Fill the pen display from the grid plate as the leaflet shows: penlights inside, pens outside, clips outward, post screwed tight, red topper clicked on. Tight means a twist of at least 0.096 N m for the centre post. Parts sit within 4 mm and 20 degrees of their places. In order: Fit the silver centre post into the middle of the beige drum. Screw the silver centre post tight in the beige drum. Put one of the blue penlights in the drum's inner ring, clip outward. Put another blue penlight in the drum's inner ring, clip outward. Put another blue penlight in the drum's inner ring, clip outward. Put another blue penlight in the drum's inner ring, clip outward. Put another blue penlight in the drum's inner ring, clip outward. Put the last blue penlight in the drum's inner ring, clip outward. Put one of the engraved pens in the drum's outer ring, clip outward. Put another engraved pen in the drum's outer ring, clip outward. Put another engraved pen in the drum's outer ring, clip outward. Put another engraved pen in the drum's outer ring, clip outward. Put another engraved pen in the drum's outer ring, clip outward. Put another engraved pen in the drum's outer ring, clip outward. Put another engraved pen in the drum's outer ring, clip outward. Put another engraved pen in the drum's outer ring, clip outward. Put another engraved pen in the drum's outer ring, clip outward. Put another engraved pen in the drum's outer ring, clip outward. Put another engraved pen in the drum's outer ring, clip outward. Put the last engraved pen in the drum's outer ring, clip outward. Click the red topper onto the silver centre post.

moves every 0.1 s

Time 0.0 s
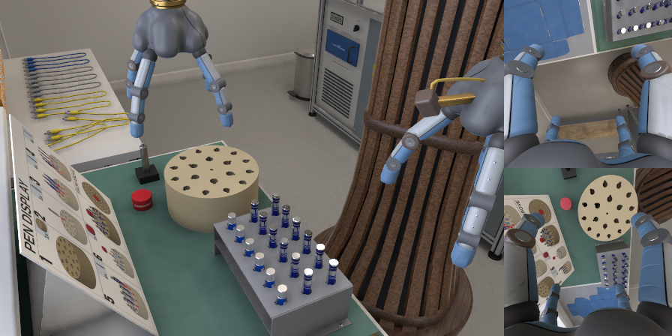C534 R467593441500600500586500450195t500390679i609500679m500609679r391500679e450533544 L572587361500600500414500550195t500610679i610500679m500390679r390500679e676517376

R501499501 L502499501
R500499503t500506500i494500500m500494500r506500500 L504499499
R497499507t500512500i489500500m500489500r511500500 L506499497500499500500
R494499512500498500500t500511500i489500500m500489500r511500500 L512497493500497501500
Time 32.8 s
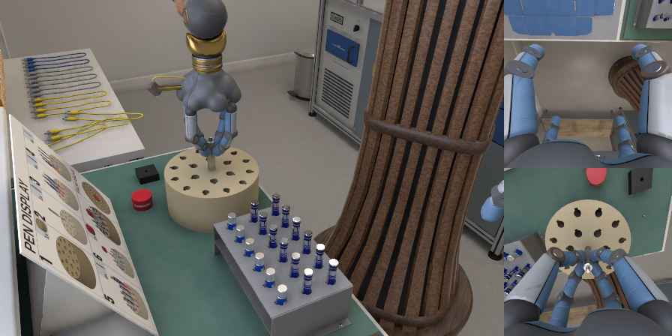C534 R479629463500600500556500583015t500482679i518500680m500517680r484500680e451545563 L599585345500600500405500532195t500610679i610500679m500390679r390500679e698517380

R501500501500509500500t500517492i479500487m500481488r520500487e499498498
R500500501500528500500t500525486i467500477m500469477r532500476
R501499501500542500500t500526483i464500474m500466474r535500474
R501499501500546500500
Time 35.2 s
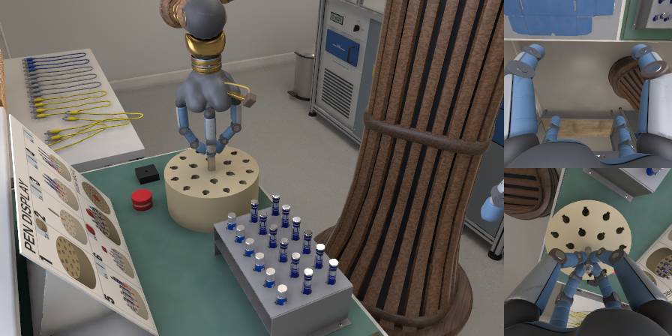C534 R479630463500600500400500498010t500485678i516501678m500515678r485500678e457576564 L599585345500600500405500532195t500610679i610500679m500390679r390500679e698517380

R501498500500548501500
R501498500500548500500e507519494
R501498501500549500500
R501498501500548501500t500526482i466500475r533501475e508519494
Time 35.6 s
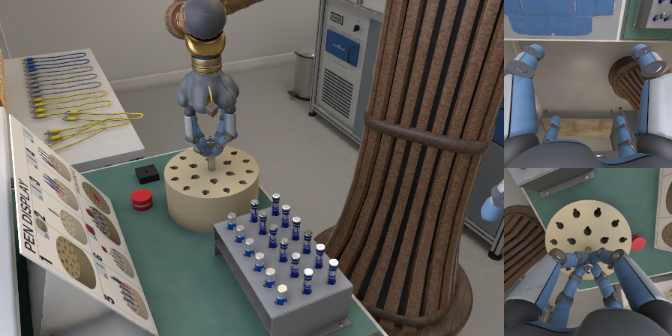C534 R479630463500600500425500567010t500485678i516501678m500515678r485500678e461585563 L599585345500600500405500532195t500610679i610500679m500390679r390500679e698517380

R501498501500542501500t500518489i477500485m500477484r523501485e506514494
R501498501500526500500t500504498i494500497m500494497r506500497e501504496
R501498501500511500500t500499500i501500500m500501500r499500500e496494498
Rt500498500i501500500m500501500r499500500
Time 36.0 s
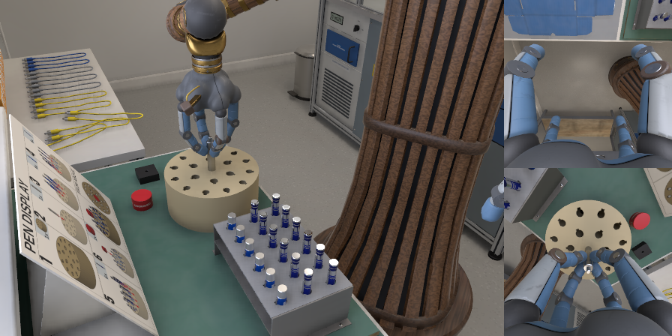C534 R479630463500600500452500588014t500483679i518501679m500517679r483501679e462587563 L599585345500600500405500532195t500610679i610500679m500390679r390500679e698517380

Rt500498499i501500499m500501499r498500499
Rt500498499i502500499m500502499r498500499
Rt500495500i504500500m500504500r495500500
Ri505499500m500505500
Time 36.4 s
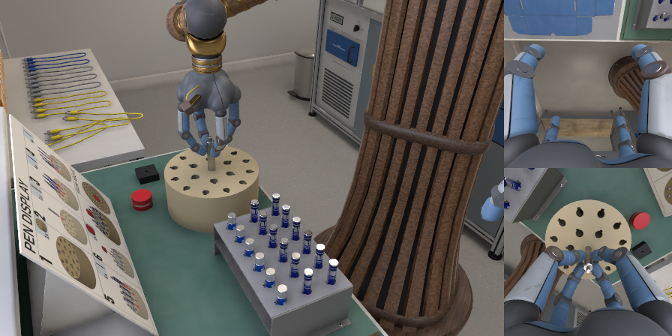C534 R479630463500600500452500588021t500480678i521501679m500520678r480501678e462587563 L599585345500600500405500532195t500610679i610500679m500390679r390500679e698517380

R501499501500494500500i503499501m500503501r496499501
R501500500500475500500
R501500500500459500500e492481500
R501499501500453500500
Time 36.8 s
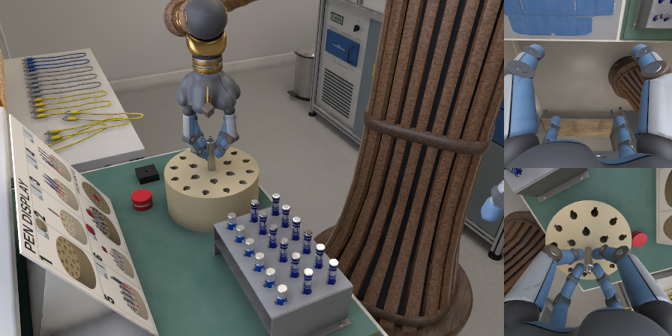C534 R479630463500600500419500558025t500478679i523500679m500523679r478500679e460583563 L599585345500600500405500532195t500610679i610500679m500390679r390500679e698517380

R500498501500452500500
R501499501500452500500e492481500
R501499501500452500500
R500499501500452500500e494483500
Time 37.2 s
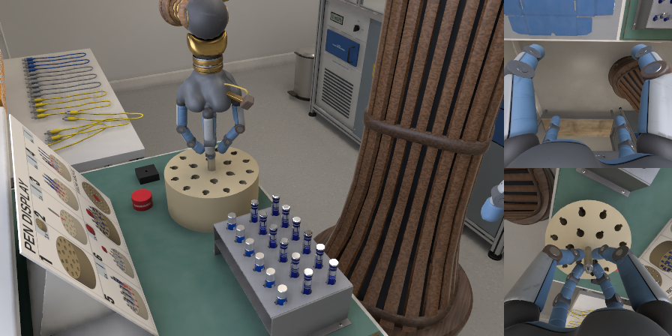C534 R479630463499600500401499487025t500478679i523500679m500522679r478500679e457574564 L599585345500600500405500532195t500610679i610500679m500390679r390500679e698517380

R501499501500452499500
R501499501500452499500e495483499
R500499501500452500500
R500499500500453500500
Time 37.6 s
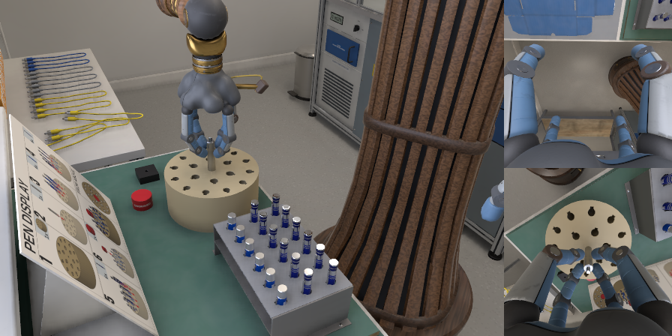C534 R479630463499600500436500423025t500478679i523500679m500522679r478500679e455566564 L599585345500600500405500532195t500610679i610500679m500390679r390500679e698517380

R501499500500453499500e495484498
R501499501500454500500
R501499501500454500500
R501499501500454500500
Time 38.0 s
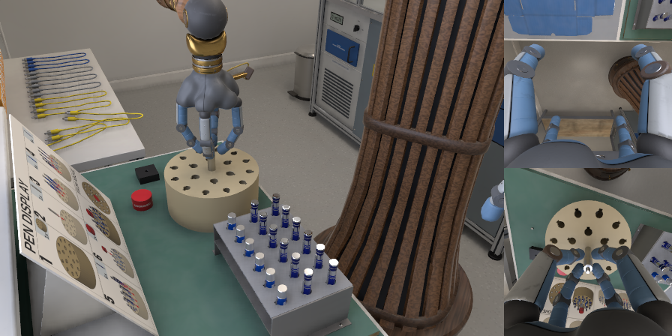C534 R479630463500600500503500400025t500478679i523500679m500522679r478500679e453560564 L599585345500600500405500532195t500610679i610500679m500390679r390500679e698517380

R501499500500454500500e497487497
R501499501500454500500
R501499501500455500500
R501499501500455500500e498489496
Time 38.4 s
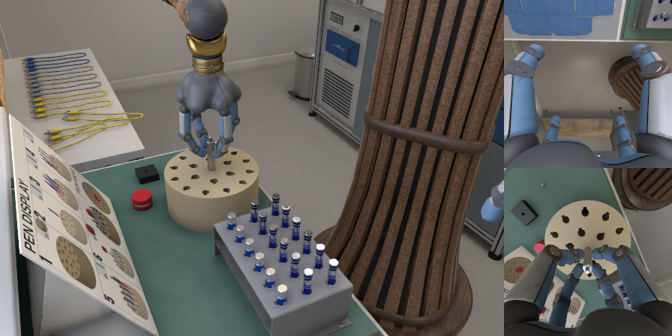C534 R479630463500600500567500426025t500478679i523500679m500522679r478500679e452555564 L599585345500600500405500532195t500610679i610500679m500390679r390500679e698517380

R501499501500454500500
R501499500500454500500e498489495
R500499500500454500500
R500499501500454500500e498489498
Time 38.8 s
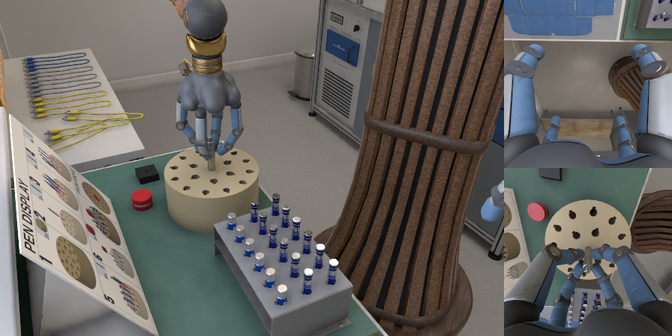C534 R479630463500600500599500488025t500478679i523500679m500522679r478500679e451550563 L599585345500600500405500532195t500610679i610500679m500390679r390500679e698517380

R501499501500454500500
R501499501500454500500
R501499501500455500500e499491495
R501499501500459500500t500503500i496500500m500496500r503500500
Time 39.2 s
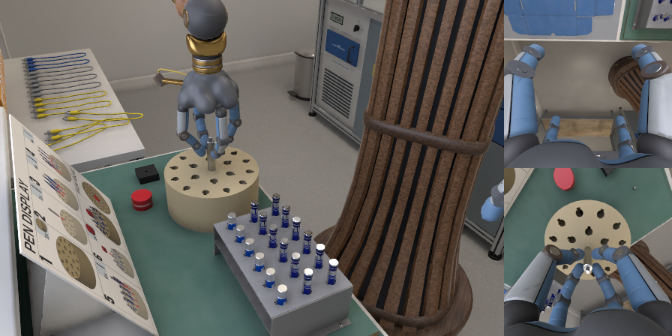C534 R479630463500600500583500555025t500478679i523500679m500522679r478500679e451545563 L599585345500600500405500532195t500610679i610500679m500390679r390500679e698517380

R501499501500473500500t500505500i494500500m500495500r505500500
R501499501499489500500i494500499m500495500r505500500
R501499501499497500500t500505500i493500499m500494500r505500500
Rt500501500i496500500m500494500r506500500
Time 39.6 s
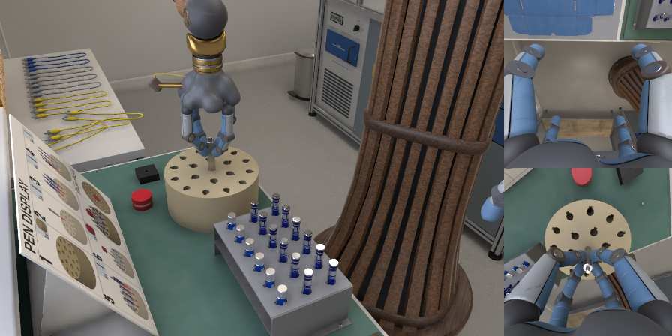C534 R479630463500600500572500569015t500482679i517500680m500517680r482500679e451544563 L599585345500600500405500532195t500610679i610500679m500390679r390500679e698517380

Rt500499500i499500500m500494500r503500500
Rt500510494i485500491m500485491r515500491
R500500500500505500500t500521487i471500480m500473480r527500480
R500500500500523500500t500523486i468501477m500470477r531501478e500504495
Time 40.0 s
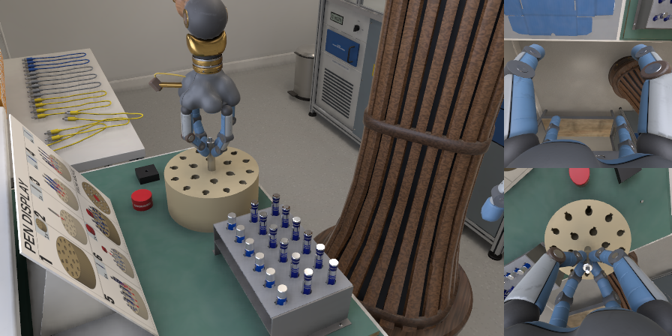C534 R479630463500600500578500563011t500484678i516500679m501515679r485500678e451544563 L599585345500600500405500532195t500610679i610500679m500390679r390500679e698517380

R500498500500540500500t500520488i471500480m500472480r528500481
R501498501500546500500t500521487i468500477m499469477r531499478
R501498501500547500500t500523485i465500474m499465474r533498475e500507499
R501498501500547500500
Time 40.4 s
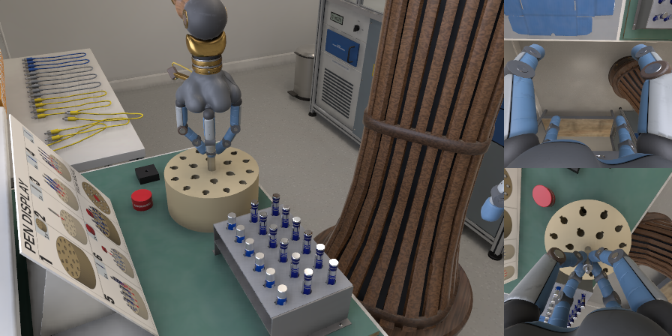C534 R479630463500600500600500498011t500484678i516499678m501515679r485501678e451548563 L599585345500600500405500532195t500610679i610500679m500390679r390500679e698517380

R501498501500547500500i465501474
R501498501500547500500
R501498501500547500500e501510498
R501498501500547500500
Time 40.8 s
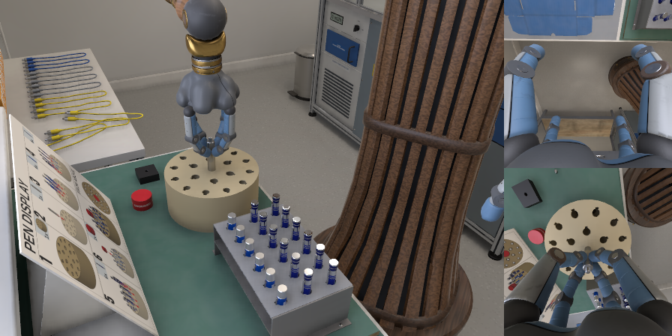C534 R479630463500600500573500431011t500484678i516500678m501515679r485501678e452553564 L599585345500600500405500532195t500610679i610500679m500390679r390500679e698517380

R501498501500547500500
R501498501500547500500e501510498
R501498501500547500500
R502498501500547500500
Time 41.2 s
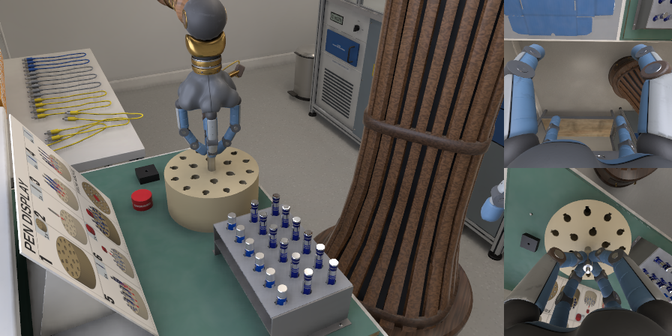C534 R479630463500600500508500400011t500484678i515500678m501515679r485501678e453558564 L599585345500600500405500532195t500610679i610500679m500390679r390500679e698517380

R502498501500547500500
R502498501500547500500e502512497
R502498501500547500500m498465474r533497476
R502498501500547500500
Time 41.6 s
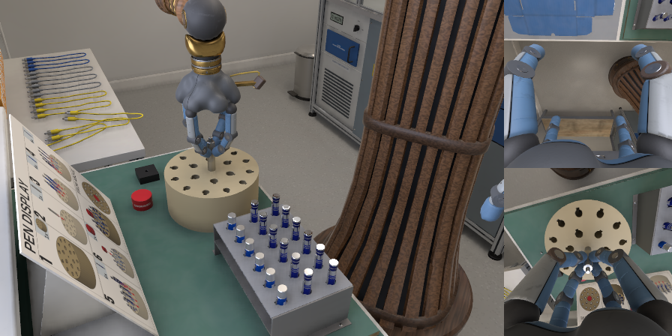C534 R479630463500600500439500421011t500484678i515500678m501515679r485501678e454564565 L599585345500600500405500532195t500610679i610500679m500390679r390500679e698517380

R502498501500547500500e503513497
R502498501500547501500
R502498501500547501500
R502498501500547500500
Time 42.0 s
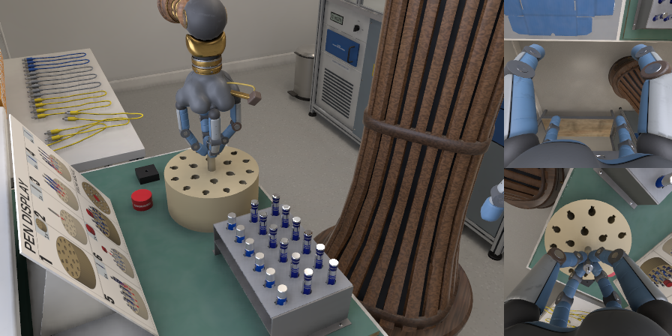C534 R479630463500600500402500482010t500485678i516499679m502515679r486502678e456571564 L599585345500600500405500532195t500610679i610500679m500390679r390500679e698517380

R502498500500547500500e504515496
R502498500500547500500i464503473m495465473r532494476
R502498500500547500500
R501498500500547500500t501523485i464507473m491466473r531490476e506518495
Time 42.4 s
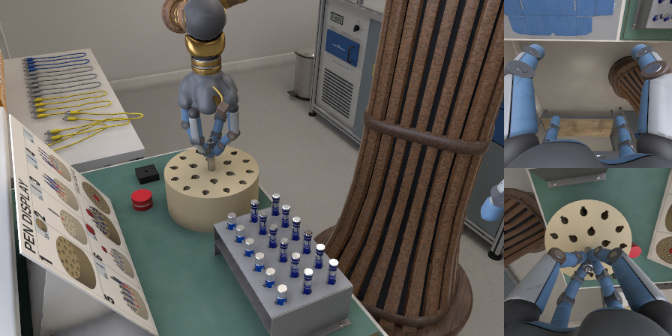C534 R479630463501600500414501551009t500485678i514494678m507514678r487507677e459580564 L599585345500600500405500532195t500610679i610500679m500390679r390500679e698517380

R502497500500547501500t501523485i466510474m489466474r531487476
R502497501500533501500t501523485i466513475m487467475r531483477
R502497501500514500500t501523485i468515476m485467475r531480477
Rt501523485i469517477m484468476r531478477
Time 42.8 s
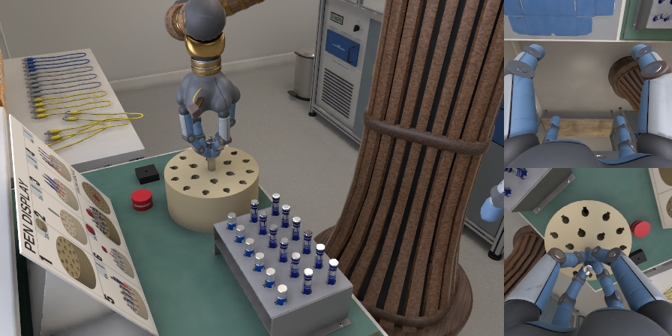C534 R479631463501600500441500580008t500485677i512492677m509512677r487510676e461586563 L599585345500600500405500532195t500610679i610500679m500390679r390500679e698517380

Rt501523484i469518476m483468475r531476476
R501499501t502522485i469519476m482468475r531475475
Rt502522485i469520476m481468475r531474475
Rt502523485i469521476
Rt502523485i469522476m480469475
Rt502523485i470523476m479468475
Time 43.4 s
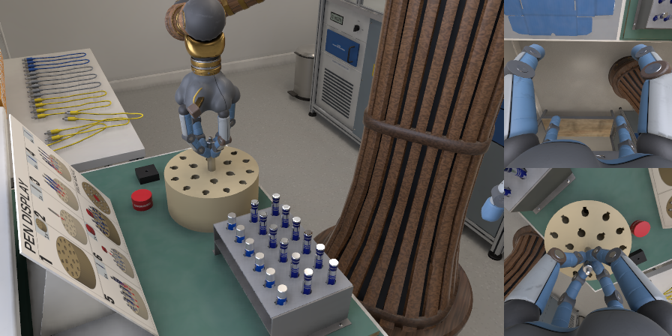C534 R479631463500600500440500580008t500485678i513493677m508512677r487509677e461586563 L599585345500600500405500532195t500610679i610500679m500390679r390500679e698517380

Rt501515491i476511484m486477485r525486483
R502499501t500504498i495504497m496494497r506496497e497494498
R502500501t500499500i501500500m500501500r499500500e494487499
Rt500499500i501500500m500501500r498499500e494487499
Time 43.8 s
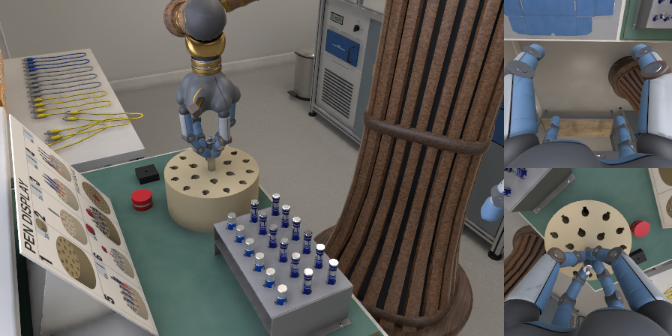C534 R479631463500600500440500580011t500483678i515492678m509514677r486511677e460583563 L599585345500600500405500532195t500610679i610500679m500390679r390500679e698517380

R501499501t500498500i501500500m499502500r498499500e495489499
R501497501t500498500i501500500m499502500r498499500
R501493501t500498499i502501499m498502499r498499500e497493496
R501484501m499502499e492479497
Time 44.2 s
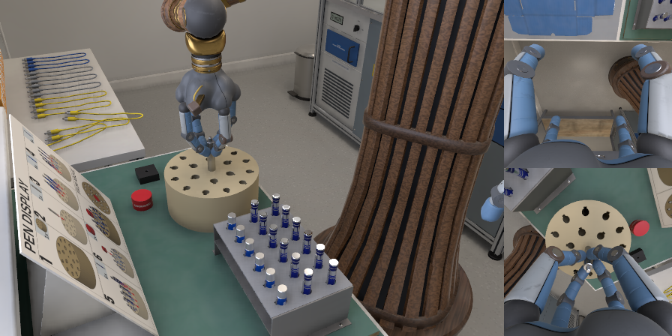C534 R479629463500600500440500580016t500481678i517493677m508517677r484510677e458579564 L599585345500600500405500532195t500610679i610500679m500390679r390500679e698517380

R501473500e488466495
R502461497500497500500e488466489
R504457490500490500500t500500501i502502501m498502501r498497501e490473480
R508468477500475500500t500499501i503504501m495503501r497494501e491477468
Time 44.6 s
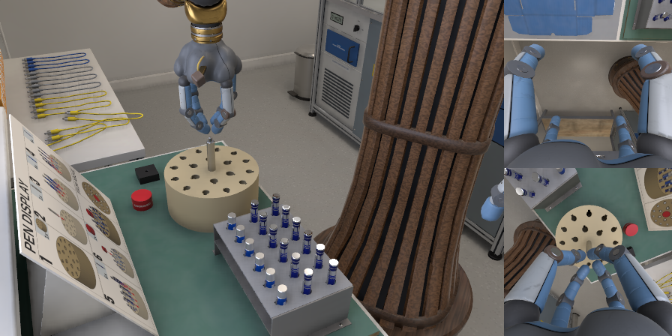C534 R480612460500600500431500572018t500481678i518494677m507518677r482508677e453565560 L599585345500600500405500532195t500610679i610500679m500390679r390500679e698517380

R510482467500461500500t500498501i503505502m494503502r496493502e493481460
R511492463500455500500i503504501m495503501r497494501e496485457
R512496462500453500500i502503501m497502501e499490456
R512498463500453500500m498501501e501492457
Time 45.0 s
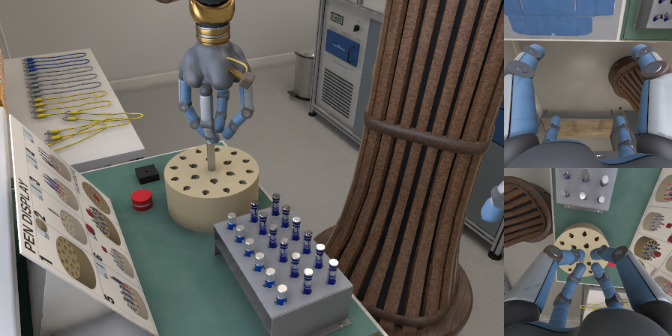C534 R485609443500600501401500511023t500479678i521499678m501521678r479501678e451558542 L599585345500600500405500532195t500610679i610500679m500390679r390500679e698517380

R512500464499453500500e503492459
R512503465499453500500e504492462
R511507466499453500500e506496463
R511512467499454500500e507501467
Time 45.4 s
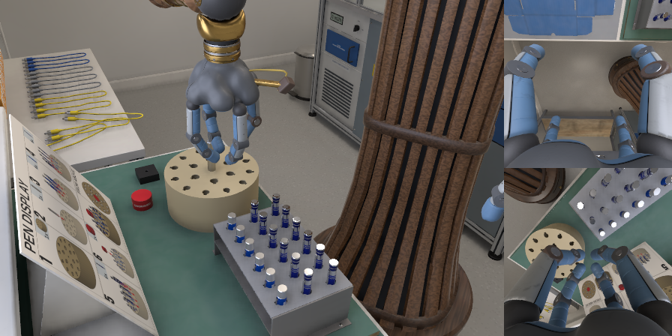C534 R490612427500600501419500442023t500479678i521500679m500521679r479501678e453554525 L599585345500600500405500532195t500610679i610500679m500390679r390500679e698517380

R510518470499455500500e508505470
R507527477499458500500r499499500e508509476
R505531484499465500500e506511485
R502528493499480500500e504511493
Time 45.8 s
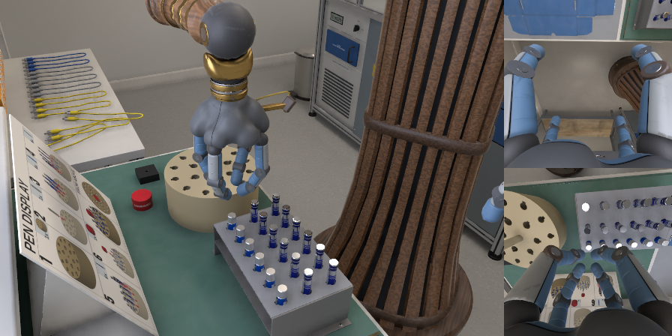C534 R492624417500600501464501407023t500479678i521500679m500521679r478500678e456557515 L599585345500600500405500532195t500610679i610500679m500390679r390500679e698517380

R501520500499493500500
R500509502
R500502502
hold
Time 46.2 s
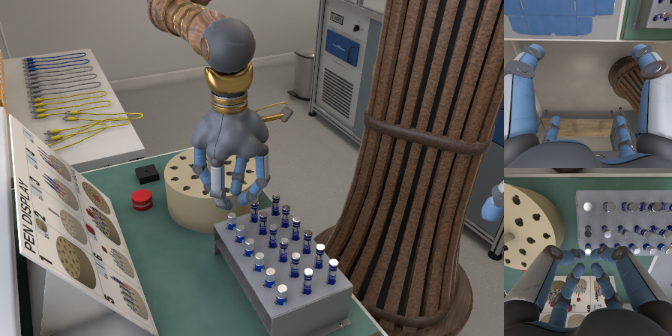C534 R492628417500600500467500406023t500479678i521500679m500521679r478500678e456560515 L599585345500600500405500532195t500610679i610500679m500390679r390500679e698517380

hold
hold
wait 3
R500511501
R500522501
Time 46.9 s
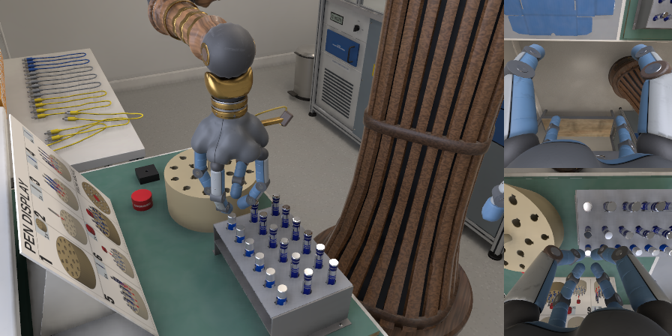C534 R492632417500600500466500406023t500479678i521500679m500521679r478500678e456561515 L599585345500600500405500532195t500610679i610500679m500390679r390500679e698517380

R500525501
R500521501
R501516502
R500510501t500502500i498500500m500497499r502500500
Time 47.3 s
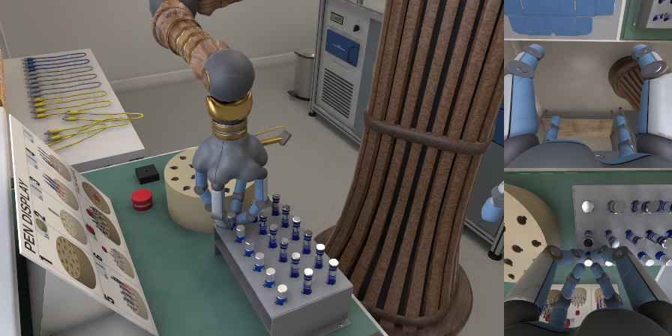C534 R492640417500600500466500406023t500479678i521500679m500521679r478500678e457567516 L599585345500600500405500532195t500610679i610500679m500390679r390500679e698517380

Rt500504500i496500500m500494499r504500500
Ri495500500m500495500
Rt500504500i495500500m500496500r504500500
Rt500504500i495500500m500496500r505500500
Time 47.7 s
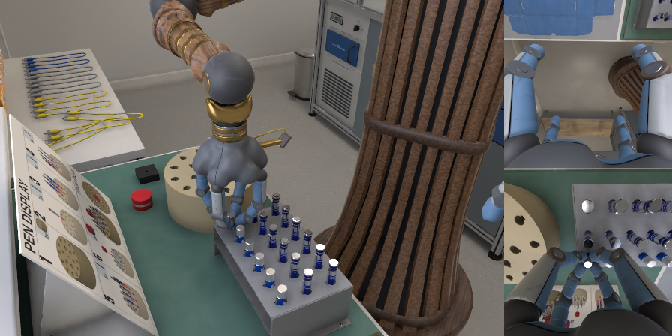C534 R492641417500600500466500406014t500483679i517500679m500517679r482500679e458567516 L599585345500600500405500532195t500610679i610500679m500390679r390500679e698517380

Rt500499500i499500500m500499500r502500500
Rt500502498i495500497m500494497r504500497
Rt500505496i491500494m500490494r508500495
R501498501t500506497m500491495r507500496e500496497
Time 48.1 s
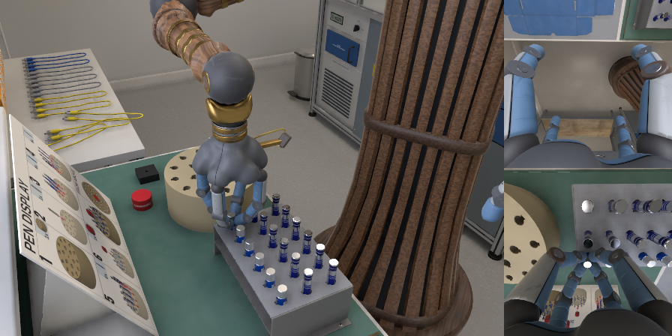C534 R492641417500600500466500406012t500483678i515499678m500515678r484500678e458567516 L599585345500600500405500532195t500610679i610500679m500390679r390500679e698517380

R501488501i493501496m500493496
R500475501
R500460501m500493496
R500448501t500504498e496474495
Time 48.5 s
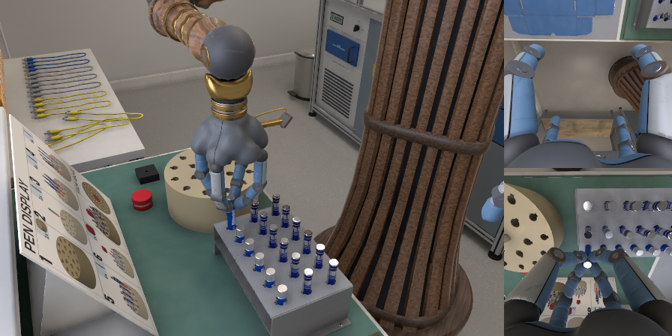C534 R492628417500600500466500406012t500484678i515500678m500515678r484500678e456562516 L599585345500600500405500532195t500610679i610500679m500390679r390500679e698517380

R501440502500502500500e496466493
R500436505500506500500t500505497i491500495m500491495r508501495e497466494
R497437513500519500500t500506497i490500495m500489494r509501495e496471503
R494441524501532500500r510500495e494473513
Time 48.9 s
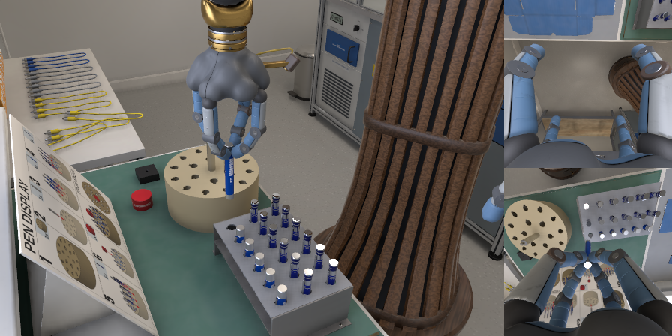C534 R491600421499600499447499415011t500484678i515500678m500515678r484500678e454547517 L599585345500600500405500532195t500610679i610500679m500390679r390500679e698517380

R490453540501540499500t500507497i490500494e491479530
R486466552500543499500e490481545 Le495502498
R483480560500544499500e491472559 Le495502498
R482491564501544499500e495477563
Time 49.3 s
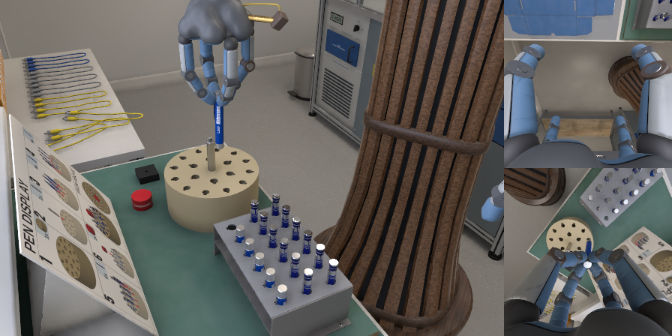C534 R485587444499600499407499464011t500484678i515500678m500515678r484500678e450536537 L599585345500600500405500532195t500610679i610500679m500390679r390500679e698517380

R482501565501544499500e499495565
R483509563501544499500e503504565
R485523557501544499500e506511560 Le496503498
R488535548501542499500e509519550 Le496504498
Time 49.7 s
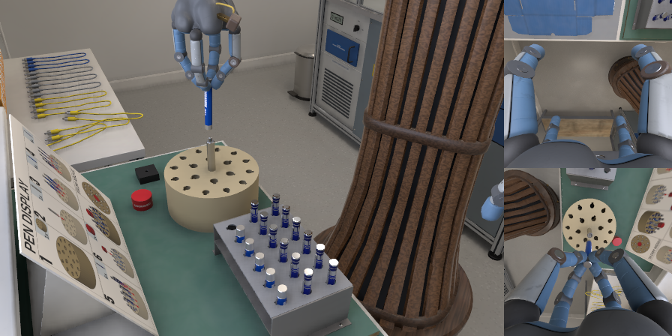C534 R478595470500600499405500531011t500484678i515500678m500515678r484500678e451537567 L599585345500600500405500532195t500610679i610500679m500390679r390500679e698518380

R493543528501533499500e507525528
R498546511501522500500e503525510
R501538502501511501500
R501525500
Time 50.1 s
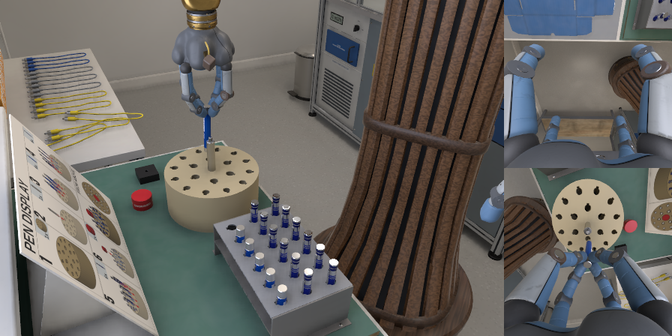C534 R477613475500600500418500557011t500484678i515500678m500515678r484500678e454547576 L599585345500600500405500532195t500610679i610500679m500390679r390500679e698519380

R502510500500500500500
hold
Rt500505497i492500496m501491495r508500496
Rt500504497i494500497m501493496r506500497
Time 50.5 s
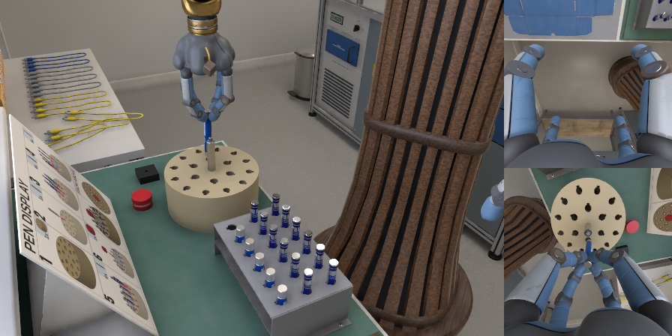C534 R477615475500600500418500557011t500484678i515500678m500515678r484500678e454549576 L599585345500600500405500532195t500610679i610500679m500390679r390500679e698518380

hold
hold
R501499500
R501499500
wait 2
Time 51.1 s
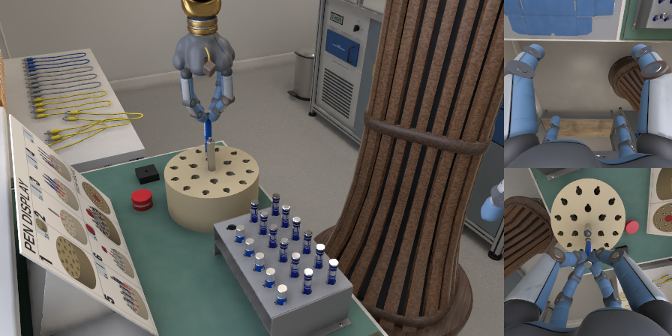C534 R477615474500600500417500556012t500484678i515500678m500515678r484500678e454549576 L599585345500600500405500532195t500610679i610500679m500390679r390500679e698518380

R502502501
R503506501
R502508501
R501509501
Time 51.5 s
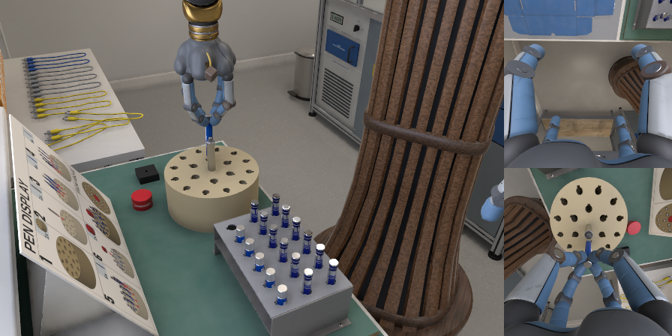C534 R477618475500600500417500556012t500484678i515500678m500515678r484500678e454551576 L599585345500600500405500532195t500610679i610500679m500390679r390500679e698518380

R501512500
R500516500
R500520500
R500522500e501510499
